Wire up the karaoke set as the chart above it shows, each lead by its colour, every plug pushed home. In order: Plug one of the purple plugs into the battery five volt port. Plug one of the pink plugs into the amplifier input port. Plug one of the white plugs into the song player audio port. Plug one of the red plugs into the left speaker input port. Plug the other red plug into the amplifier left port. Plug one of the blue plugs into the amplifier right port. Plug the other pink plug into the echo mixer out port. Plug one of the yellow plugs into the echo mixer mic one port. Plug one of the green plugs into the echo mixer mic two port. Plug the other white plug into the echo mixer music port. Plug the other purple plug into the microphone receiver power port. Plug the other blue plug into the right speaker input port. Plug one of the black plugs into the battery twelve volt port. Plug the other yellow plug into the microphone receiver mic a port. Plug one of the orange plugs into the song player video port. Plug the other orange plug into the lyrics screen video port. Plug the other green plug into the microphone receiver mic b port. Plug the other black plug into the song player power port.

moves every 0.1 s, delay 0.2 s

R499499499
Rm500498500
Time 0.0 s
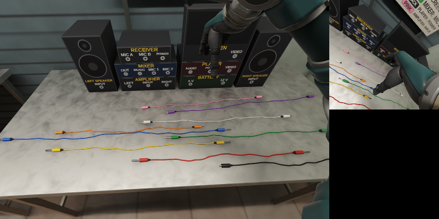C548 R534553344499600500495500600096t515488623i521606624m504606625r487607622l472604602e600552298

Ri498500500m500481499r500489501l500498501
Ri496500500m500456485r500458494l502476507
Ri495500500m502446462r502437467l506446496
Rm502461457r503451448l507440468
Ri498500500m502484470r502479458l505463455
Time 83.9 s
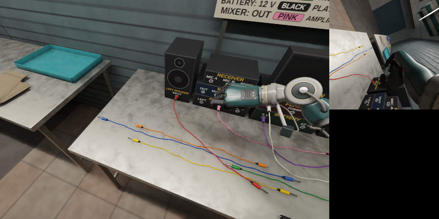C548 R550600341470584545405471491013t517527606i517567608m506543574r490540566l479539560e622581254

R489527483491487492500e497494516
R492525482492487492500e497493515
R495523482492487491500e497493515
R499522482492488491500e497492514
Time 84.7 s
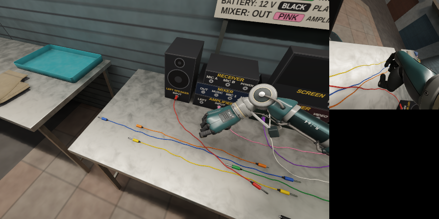C548 R545623325481598512410488459013t517527606i517567608m506543574r490540566l479539560e620574267

R512514483492490491500e498489510
R514512484492490491500e498487510
R516509485493491491500e498487509
R518507486493492491500e499487507
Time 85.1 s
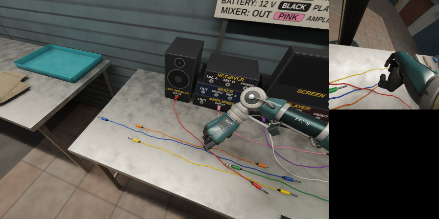C548 R551630318494600498416494446013t517527606i517567608m506543574r490540566l479539560e619569271

R519506486493493491500e499488506
R519505487493494491500e498488507
R520503488493494492500e498489506
R520501488493494492500e499489504
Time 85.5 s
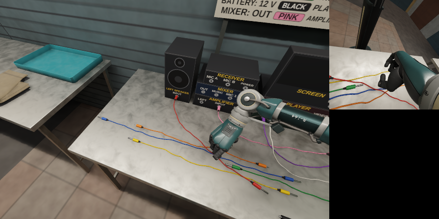C548 R560633312508599488422498437013t517527606i517567608m506543574r490540566l479539560e619564274

R520500488493495492500e499489504
R520500489494496493500e500489502
R519499490494497493500e499491503
R518497491494497494500e499490503
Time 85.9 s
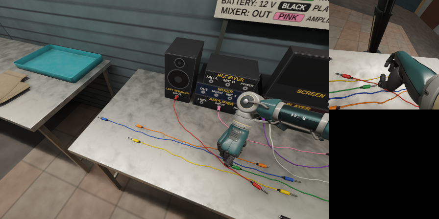C548 R569634307520596479427500431013t517527606i517567608m506543574r490540566l479539560e618559275

R517496491495497494500e499490503
R516496491495497495500e500492501
R515497492495498495500e500494501
R514497493496499495500
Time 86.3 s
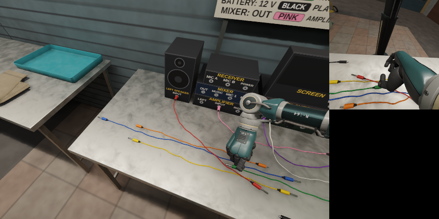C548 R578633303529591472430500428013t517527606i517567608m506543574r490540566l479539560e618555275

R512496494496499496500
R511496494497499497500
R509496495497499497500
R507497495497499497500
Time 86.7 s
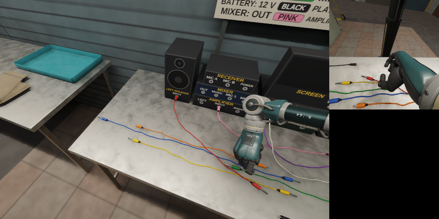C548 R584632300535588467432500427013t517527606i517567608m506543574r490540566l479539560e619554274

R505497496498499498500
R504498497499499498500
R503498497
hold
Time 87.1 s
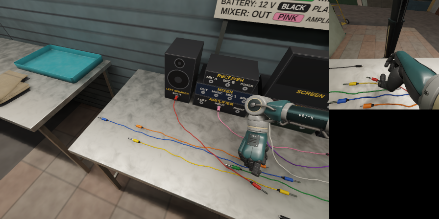C548 R588631298538585465433499426013t517527606i517567608m506543574r490540566l479539560e619554274

hold
hold
R498508499
R498519499
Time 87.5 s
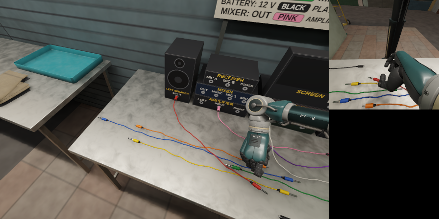C548 R589630298539585464433500426013t517527606i517567608m506543574r490540566l479539560e619554274

R498528500
R498533500500501500500
R498534500
R499531499500500500500
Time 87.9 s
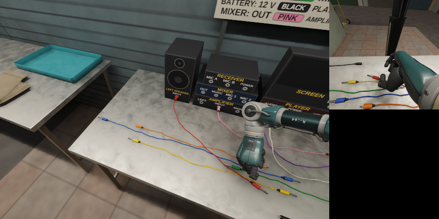C548 R588642298539584464433499426013t517527606i517567608m506543574r490540566l479539560e617558278

R499523499
R499515499
R499507499
R499502499
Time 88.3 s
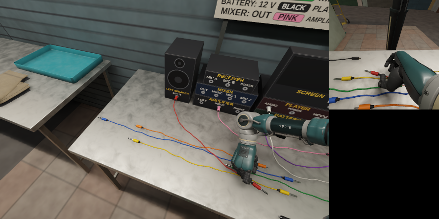C548 R588652298539584463433499426013t517527606i517567608m506543574r490540566l479539560e614563282

hold
hold
R503502497500499500500
R507506493500498500500
R510512490501497500500
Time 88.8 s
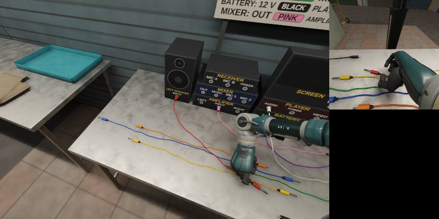C548 R589654298539584464433499426013t517527606i517567608m506543574r490540566l479539560e614563282

R511516488501497500500
R510518489500497499500
R507517493
R503512496500499500500e497504503
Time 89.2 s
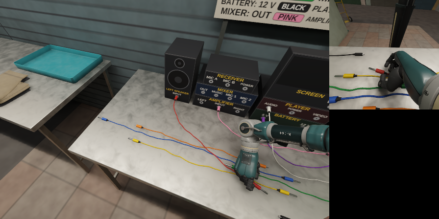C548 R593660294541584466436500423013t517527606i517567608m506543574r490540566l479539560e614566280

R500506498e498502503
R499503498t500500501e499501501
Re499501501
Rm500501501
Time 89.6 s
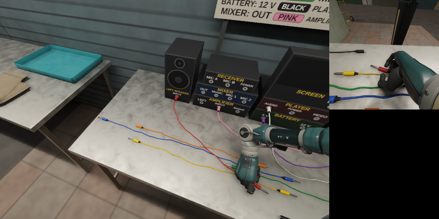C548 R594663294541585466437500422013t518527605i517567608m506543574r490540566l479539560e614566281

hold
Rt498499502l500499500
hold
hold
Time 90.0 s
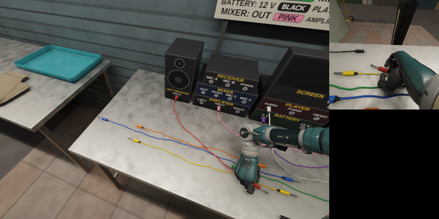C548 R594663294541585467437500422013t518528605i517567608m506544574r490540566l479539560e614566281

Rt497499503
Rl501500500
Rm499500501
hold
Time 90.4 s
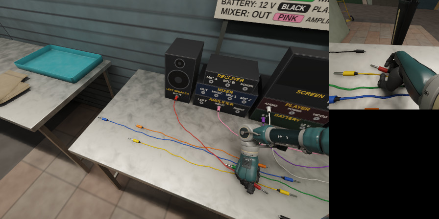C548 R594663294541585467437500422013t518528606i517567608m506544574r490540566l479539560e614566281

Rt499504501i501495500
Rm501500500
Rt499499500i500494499
Ri501494499
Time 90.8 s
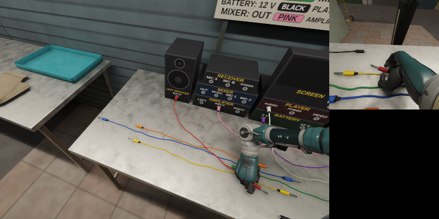C548 R594663294541585467437500422009t518530606i518564608m506544574r490540566l479539560e614566281

Ri501495500
Ri501495500
Rt499502501i500498499m499500500l500501500
Rt500508499i501494496m500500497r500500498l500501498
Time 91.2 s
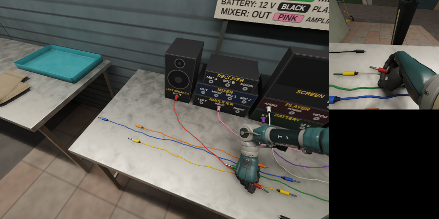C548 R594664293541585467437500422007t519529605i519557608m507544574r490540566l479539559e614566281

Rt500514496i502489493r500500497l500500497
Rt500515494i502487492m500500497r500500497l500500497
Rt500514494i503486492m500500497r500500497l500500498
Rt500514493m500500497r500500497l501500498
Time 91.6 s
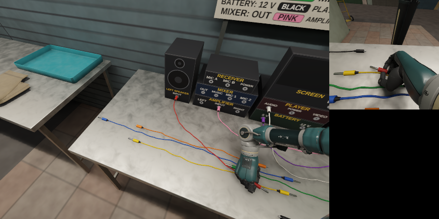C548 R594664294541585467437500422003t519533605i519557607m507544571r490540563l479539557e614566281

Rt500515493i502484491m500500497r500500497l501501498
Rm500500497r500500497l500501498
hold
Rt500515492m500500497r500501497l500500498
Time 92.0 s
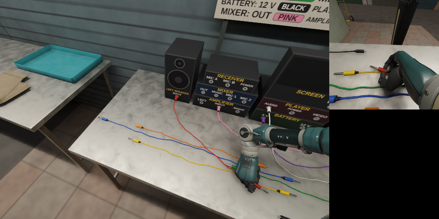C548 R594663294541585466437500422002t520534606i519557608m507544567r490540560l479540554e614566281

R500500497
R500495497
R500487497500498500500i503483490m500501498r499501499l500501499e506499491
R499478498500494500500e507497490
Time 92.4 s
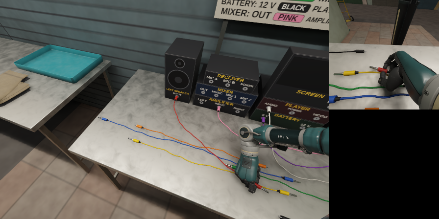C548 R594663293541585466437500422002t519534606i519556609m507544564r490541557l479540552e614566281

R498471498500489500500
R496467500500484500500t501516491r500502499l500501499
R496467499500482499500
R497470498499482499500
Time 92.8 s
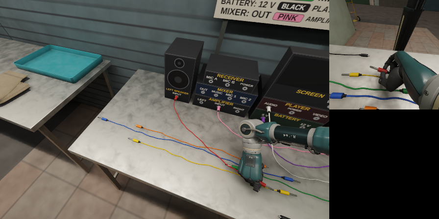C548 R594651293546585474450500413002t519533607i518556609m507545563r490542556l478542551e617562277

R499475498499484500500
R499481499500487500500
R499487499500491499500
R499493499
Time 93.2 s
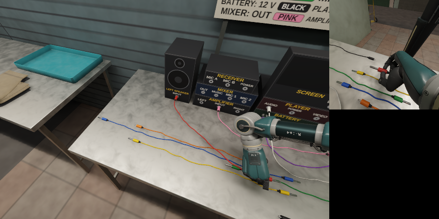C548 R594640293551585485472500404002t519533607i518556609m507545563r490543556l478542551e619558275

hold
hold
hold
hold
hold
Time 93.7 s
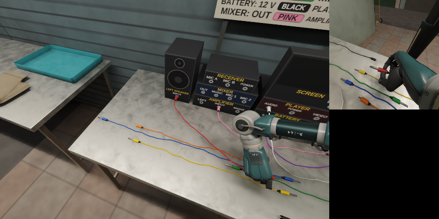C548 R594639293552584487475500403002t519533607i518556609m507545563r490543556l478542551e619558275

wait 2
B504498508
B510495524
B518492543
B523489554
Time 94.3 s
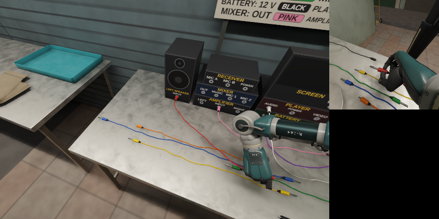C548 R594639294552584487475500403002t519533607i518556609m507545563r490543556l478542551e618558278

B525489556
B522490549
R498499498500500500500 B515493535
B506497516
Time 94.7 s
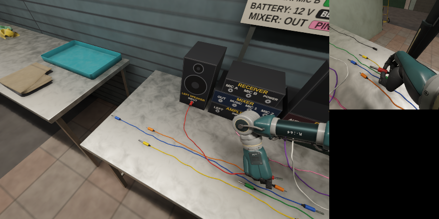C548 R594639293552584487475500403002t519533607i518556609m507545563r490543556l478542551e617558278

hold
hold
hold
hold
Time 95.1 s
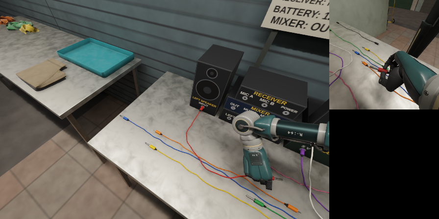C548 R594639293552584487475500403002t519533607i518556609m507545563r490543556l478542551e619558274

hold
hold
R499499498
hold
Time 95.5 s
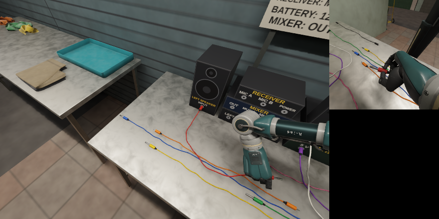C548 R594639293552584487475500403002t519533607i518556609m507545563r490543556l478542551e618558275

hold
R496499506500496500500
R492499514500491500500
R489499521500487500500
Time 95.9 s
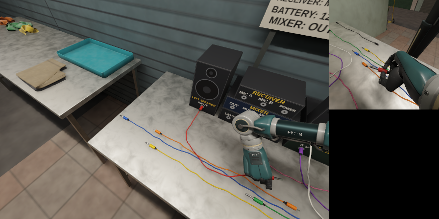C548 R594639294552584487476500403002t519533607i518556609m507545563r490543556l478542551e618558276

R487499526500483500500
R483500533500479500500
R480500538500475500500
R480499541500474500500
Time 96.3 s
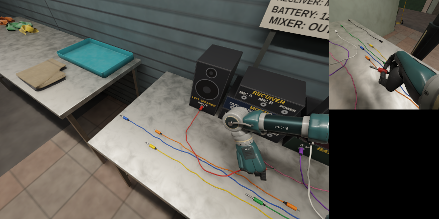C548 R589639304553585498498499400002t519533607i518556609m507545563r490543556l478542551e611559287

R481499542501474501500e474495527
R482504543501474501500
R482511542500474500500
R483518542500474500500
